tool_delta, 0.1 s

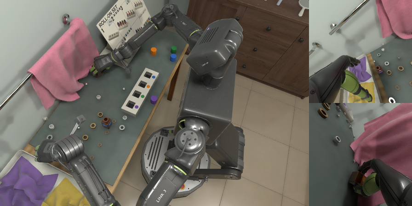R -257 1004 761, -44 87 20, -78 -26 -56, 34, tips 15 21 124, 24 69 125, 6 70 125, -10 40 62, -21 39 56. L -299 806 231, 0 100 0, 97 0 -25, 96, tips 15 12 123, 21 -106 124, 4 -106 125, -13 -107 122, -28 -104 102. Base. Camera 1836, 5 87 49, 100 -6 0

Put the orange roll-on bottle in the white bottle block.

R505500490500500501485t501518496i499490498m500491497r500500497l501500499 L500500500500500500500
